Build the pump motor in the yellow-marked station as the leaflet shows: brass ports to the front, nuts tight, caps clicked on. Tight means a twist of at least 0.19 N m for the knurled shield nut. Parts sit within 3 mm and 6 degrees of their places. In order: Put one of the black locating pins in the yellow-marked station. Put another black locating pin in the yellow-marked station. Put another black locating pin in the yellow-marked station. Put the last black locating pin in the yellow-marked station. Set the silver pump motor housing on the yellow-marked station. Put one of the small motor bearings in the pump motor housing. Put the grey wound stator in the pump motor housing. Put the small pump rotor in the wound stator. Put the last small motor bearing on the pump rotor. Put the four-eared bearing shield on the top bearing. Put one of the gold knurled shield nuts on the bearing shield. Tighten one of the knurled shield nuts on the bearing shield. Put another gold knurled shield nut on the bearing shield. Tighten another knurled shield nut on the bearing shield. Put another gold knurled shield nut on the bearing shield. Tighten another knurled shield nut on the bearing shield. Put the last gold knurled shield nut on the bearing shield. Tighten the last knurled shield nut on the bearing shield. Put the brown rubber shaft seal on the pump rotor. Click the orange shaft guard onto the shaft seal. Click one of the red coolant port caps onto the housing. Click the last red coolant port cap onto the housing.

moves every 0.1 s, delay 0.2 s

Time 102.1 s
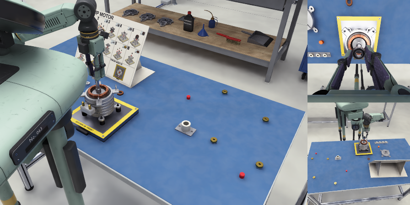C538 R444649485500600500583500444033e360619472

R500506500
R500505500
R500505500
R500505500
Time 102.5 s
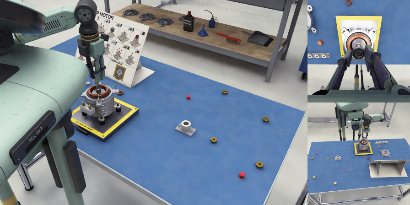C538 R444651485500600500582500443033e360620472

R500505500
R500505500
R500506500
R500506500
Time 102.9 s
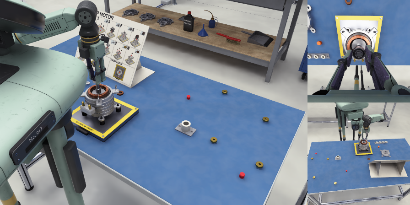C538 R444653485500600500582500443033e359621472

R500506500
R500505500
R500505500
R500505500
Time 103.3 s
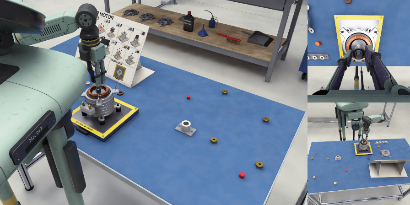C538 R444656485500600500583500444033e359622472

R500505500
R500505500
R500505500
R500506500
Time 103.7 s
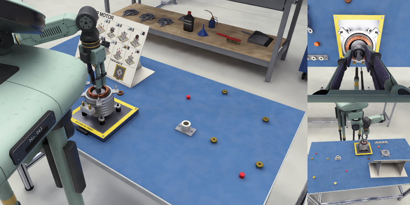C538 R444658485500600500582500443033e358623472

R500506500
R500505500
R500505500
hold
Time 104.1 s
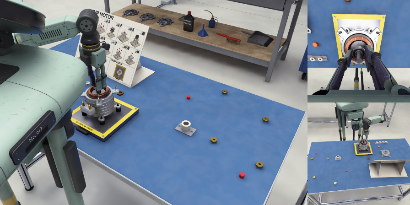C538 R444660485500600500583500443033e358625473

R500500500
hold
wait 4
R500500500500500500514
hold
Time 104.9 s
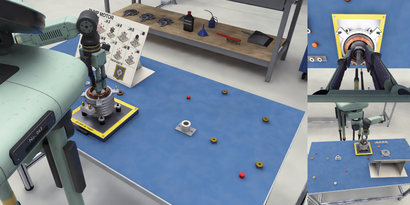C538 R444661485500600500583500443033e358625473

hold
hold
hold
hold
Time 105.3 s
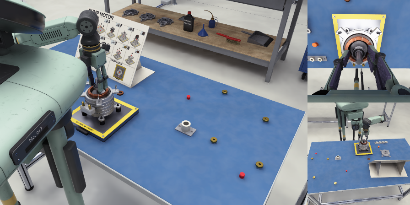C538 R444661485500600500583500443047e358625473

R500492500
R500482500
R500469500
R499462502500500500504
R494464509500501500500
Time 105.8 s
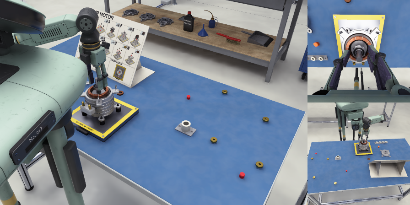C538 R444657485500600500583500444047e358623472

R487475518
R478490530500502501500e493500493
R473503538500502501503e488503489
R470513542500502500500e487502486
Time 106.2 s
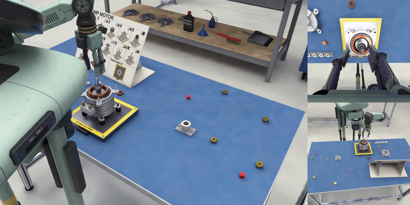C538 R441644489501600500582500443051e360619471

R470520542500502500503e487504487
R470523541501502500500e489510493
R471526540501502500503e490515498
R472528540501502500500e493507496
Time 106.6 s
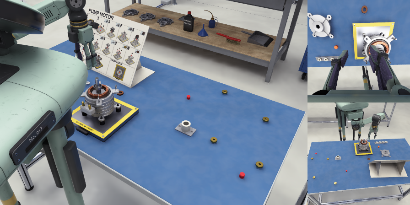C538 R430647505500600499580499440057e355620466

R473528538501502501503e495505497
R472529538
R474530537501502500503
R474531537501502500500
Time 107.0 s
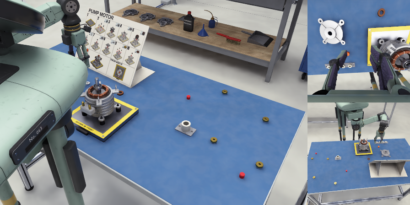C538 R418658521500600499579499438062e352624465

R474532536501502500500
R476532534
R479531531501502501500
R485526523
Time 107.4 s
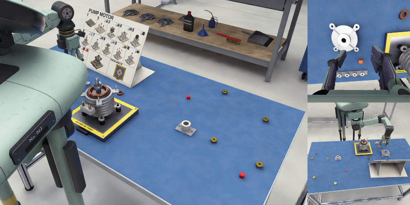C538 R407671536501600499577499436065e351632468

R491519514502501500503
R496510506
R498503502
hold
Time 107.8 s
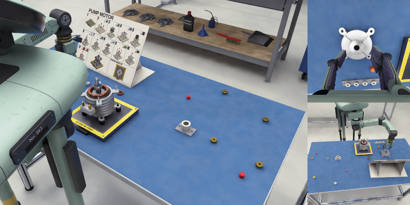C538 R400681545500600499576499435067e352638471

hold
hold
R500505500
R500511500
R499518500
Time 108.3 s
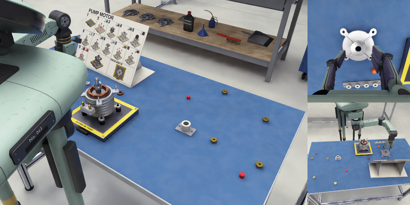C538 R400682546500600500576500435068e351638471

R499521500
R499519500
R500514500
R500508500
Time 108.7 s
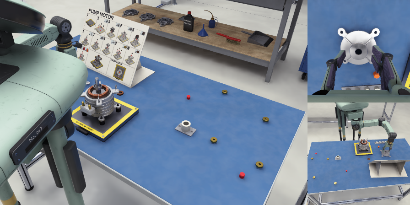C538 R399689546500600500576500435068e350641471

hold
hold
R500499500500500500472
hold
hold
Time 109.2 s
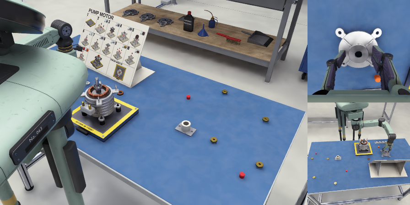C538 R399692546500600500576500435068e350643471

hold
hold
hold
hold
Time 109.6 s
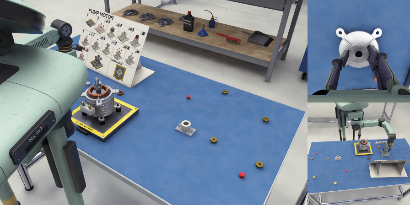C538 R399692546500600500576500435051e350643471

hold
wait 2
R500492500
R501482499
R501467498
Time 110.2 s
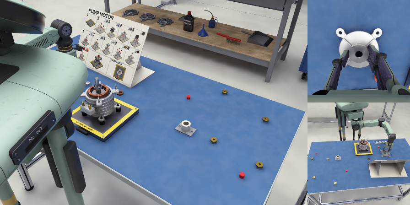C538 R399692546500600500576500435050e350643471

R503455496
R506447493
R509447488
R512448483500499500500
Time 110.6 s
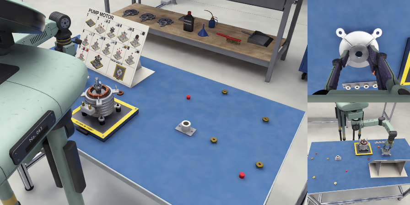C538 R400681545500600500576500435050e351637471

R515450478
R519455473499498500500
R522460469
R525465465499498500500
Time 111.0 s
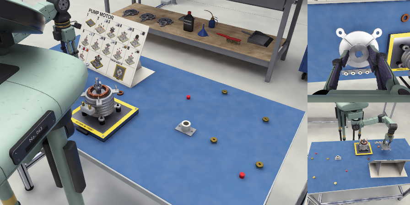C538 R405660539500600501576500436050e354626469

R528469462500498500500
R529476460500498500500
R531480458499498500500e504487494
R531485457499498500500e504492498
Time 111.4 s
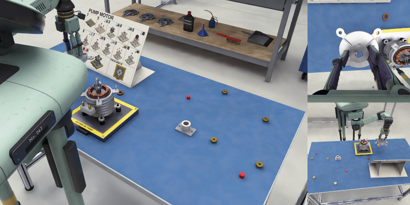C538 R415645525500600500578500438050e356617465

R532489457499498500500e504495501
R532493455499497500500e505495502
R532496456e506495503
R532501457500498499500e508501510
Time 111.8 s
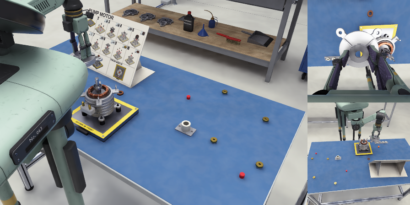C538 R428639508500600500580500440050e357613463

R528504461500498499500e508501511
R521507470
R513507482499499500500
R507505491
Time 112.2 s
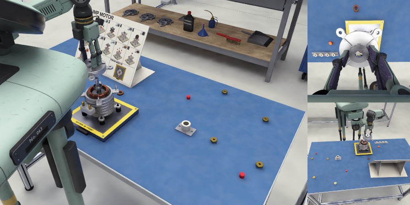C538 R440639490500600501582501442050e360612466

hold
hold
hold
hold
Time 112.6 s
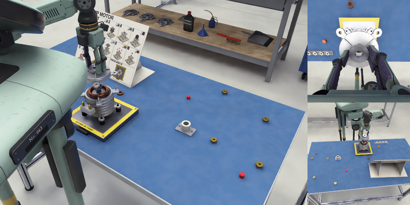C538 R444641485500600500582501443050e361611466

R500508500
R499516500
R499520500
R500518500
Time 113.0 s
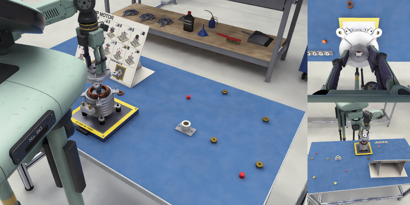C538 R444642485500600500582500443050e361611467

R500512500
hold
R500499500
hold
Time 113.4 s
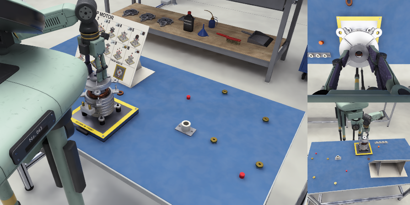C538 R444650485500600500582500443050e359614467

hold
R500501500
R500503500
R500505500
R500505500
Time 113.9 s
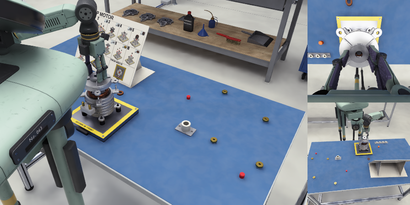C538 R444650485500600500582500443050e359614467

R499505500
R499504499
R500504499
R500504500
